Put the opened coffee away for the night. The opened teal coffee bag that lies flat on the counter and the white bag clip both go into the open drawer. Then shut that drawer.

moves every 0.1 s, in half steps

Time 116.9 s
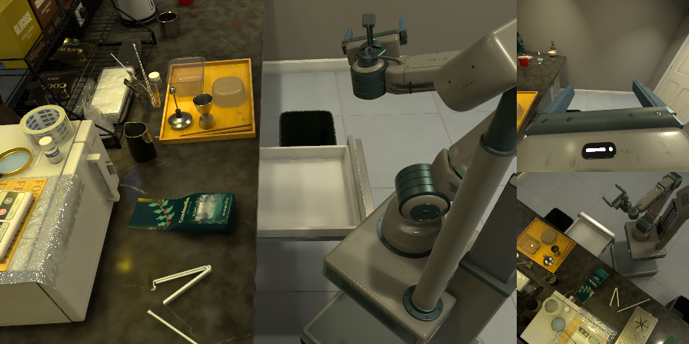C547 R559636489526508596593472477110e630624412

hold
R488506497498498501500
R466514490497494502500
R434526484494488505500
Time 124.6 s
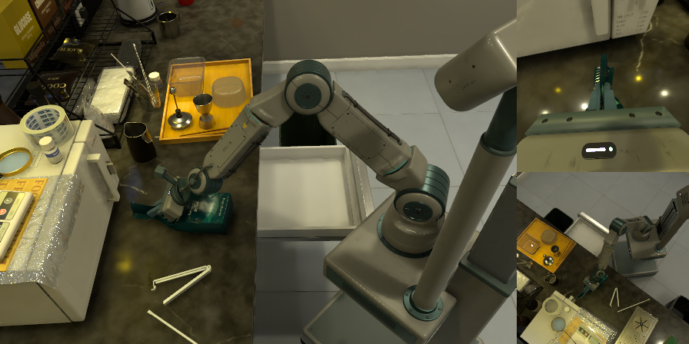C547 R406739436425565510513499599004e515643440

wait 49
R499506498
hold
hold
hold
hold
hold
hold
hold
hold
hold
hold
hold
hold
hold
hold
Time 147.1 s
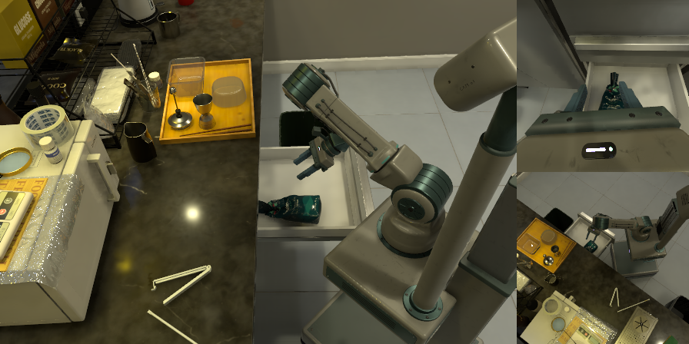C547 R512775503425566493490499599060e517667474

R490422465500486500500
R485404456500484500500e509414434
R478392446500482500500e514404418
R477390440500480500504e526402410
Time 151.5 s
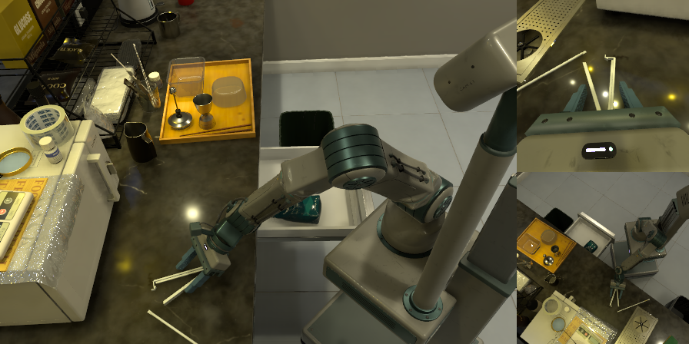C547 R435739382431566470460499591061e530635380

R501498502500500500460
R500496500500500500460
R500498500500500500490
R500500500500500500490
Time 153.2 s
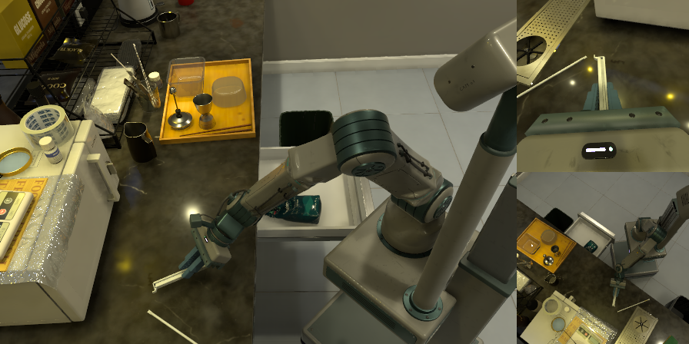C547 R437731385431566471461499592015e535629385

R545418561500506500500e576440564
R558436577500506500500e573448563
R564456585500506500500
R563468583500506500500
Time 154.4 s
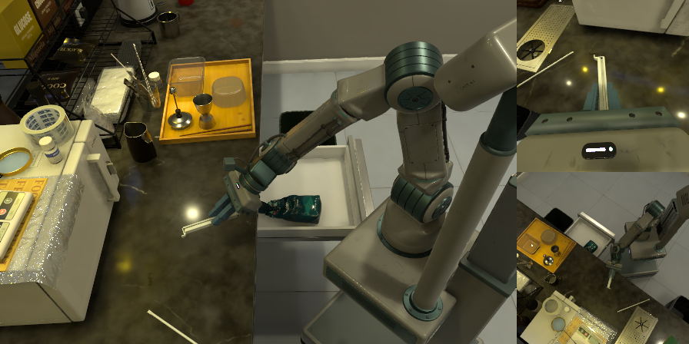C547 R455714409428565475467499594015e557615405

R528502539502496499500
R547504568500496497500
R558508584500494497500
R565510596500494497500
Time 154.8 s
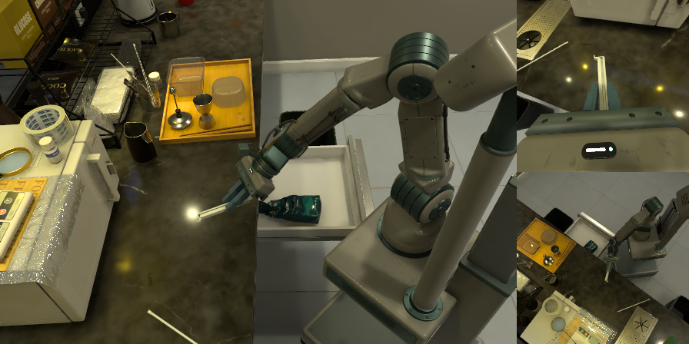C547 R463715420430566474464499593015e560614411

R567510599502492496500e500500524
R566510601502492496500e490502517
R567512599502494496500e475506516
R566516601500496497500e459512518
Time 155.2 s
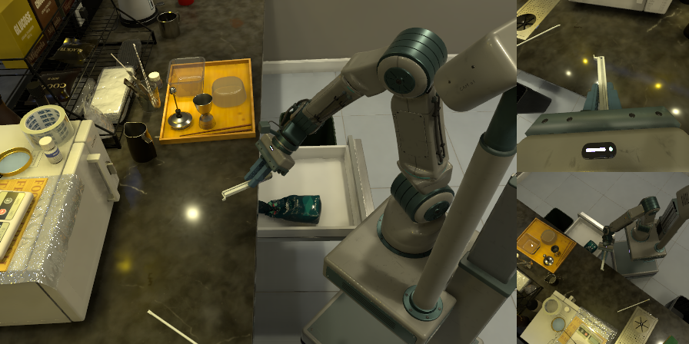C547 R477717440432568471460499591015e558614415

R564520599500496497500
R562528599500496497500
R559532598500496497500
R557538599
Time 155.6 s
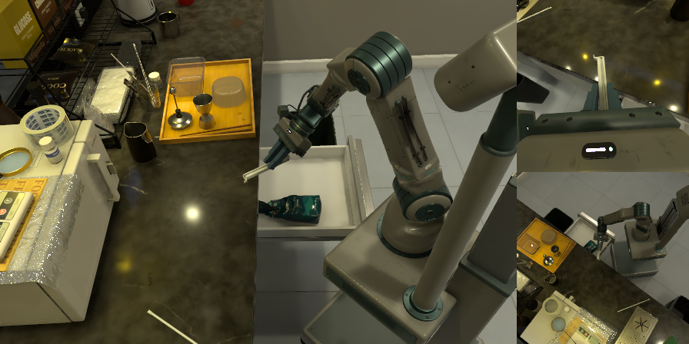C547 R491723462435569469457500590015e545619421

R557542599e416550568
R556548598502500499500e423558581
R552552596e434562590
R548558594500502500500e446566599
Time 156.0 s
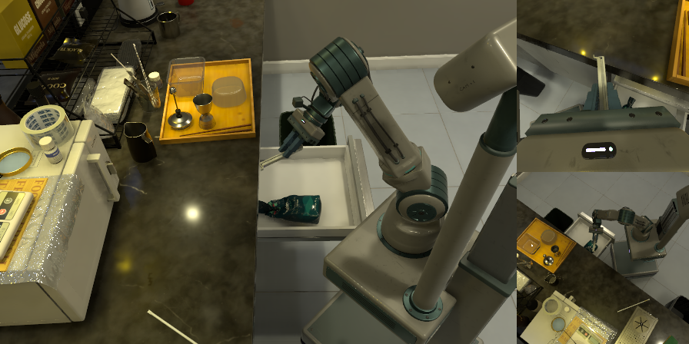C547 R502732482435570469456499590015e530630437

R547566592500506500500e458572602
R542574588501506502500e466576603
R537578585501508502500e477580601
R530584582500508503500e484584598
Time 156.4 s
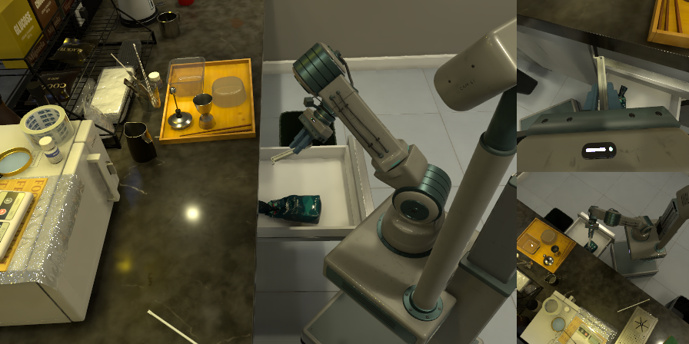C547 R510747500433569472461499592015e523645458

R526588577500510503500e493588592
R524592574500512503500e499588584
R523594572500512503500e506588580
R522596571500512503500e512590575
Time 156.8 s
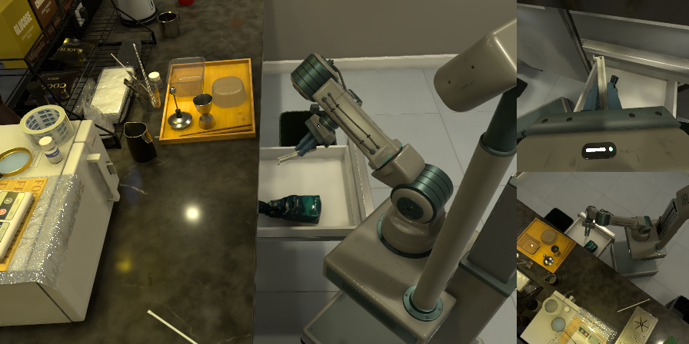C547 R514764513430567475466500594015e522663476

R521598569501512502500e518590569
R518600566501514502500e520592562
R516600563501514502500e524594557
R515602561500512503500e526598550
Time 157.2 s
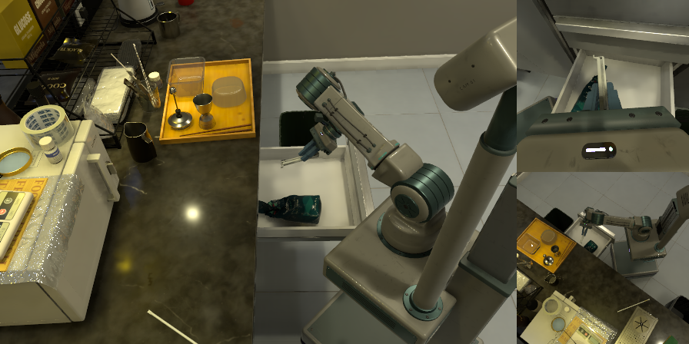C547 R518786528427566482475499597015e526682489

R512606558501512502500e533596545
R509610553500512500500e531596536
R505610548502512499500
R498614538502512499500
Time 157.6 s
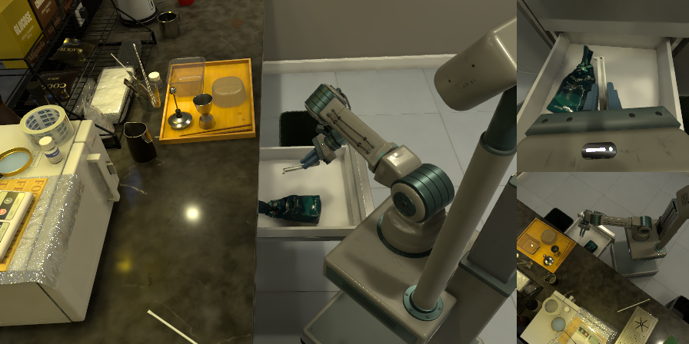C547 R520808538425565487482500598015e533702498

R492616530502512499500
R489612523502512499500
R489602518502510499500
R491584514502508499500
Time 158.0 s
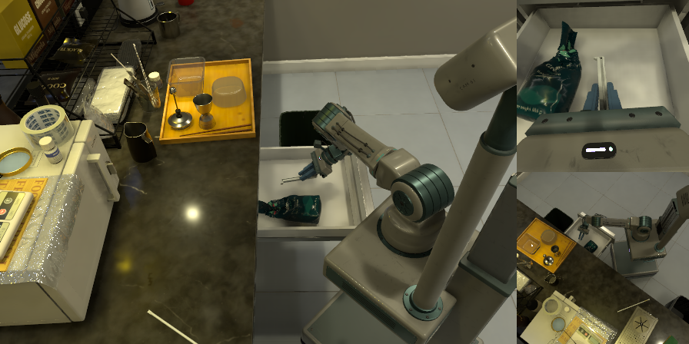C547 R518830542425565492489499599015e539721500

R493566510
R496550505
R498540501
R498524501500502500500
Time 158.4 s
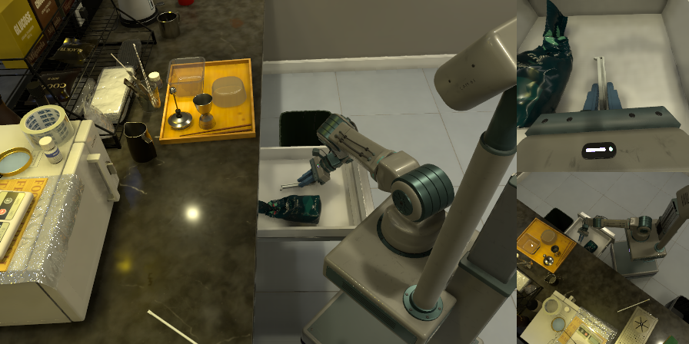C547 R518839543425565493490499600015e543732499

hold
hold
hold
R500500500500500500527
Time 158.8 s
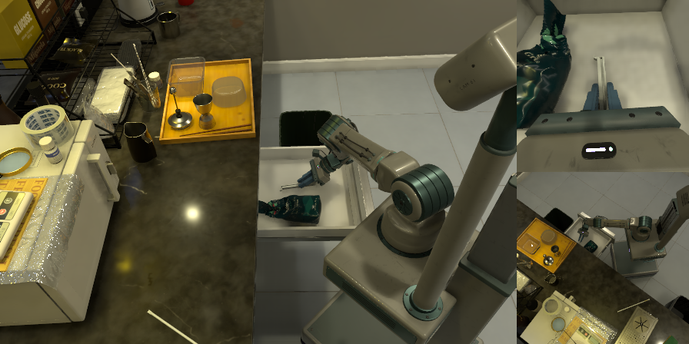C547 R518840543425565494491499600017e544733499

R500498500
hold
hold
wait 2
R503490500
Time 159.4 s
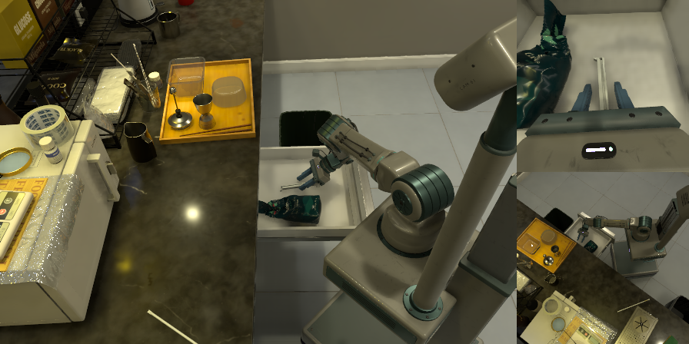C547 R518840543425565494491499600042e544733499

R508470501500504500500
R517442503502510499500
R524414502500516497500
R536400499499518498496
